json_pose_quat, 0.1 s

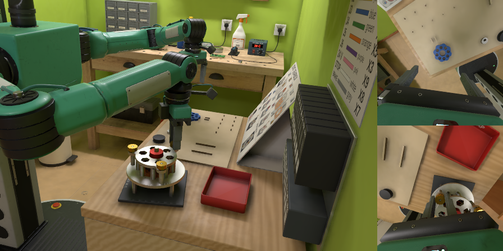R 591 -145 116, 0 0 -100, 50 -87 0, 25. L 534 321 158, 0 0 -100, -64 -77 0, 110. Camera 766 -878 503, -17 90 -41, 98 21 6
{"right": {"position": [0.591, -0.145, 0.116], "rotation": [0.001, -0.966, -0.259, 0.001], "gripper": 0.025}, "left": {"position": [0.534, 0.321, 0.158], "rotation": [0.001, 0.940, -0.341, -0.002], "gripper": 0.110}}

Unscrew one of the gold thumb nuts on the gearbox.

{"right": {"gripper": 0.039}}
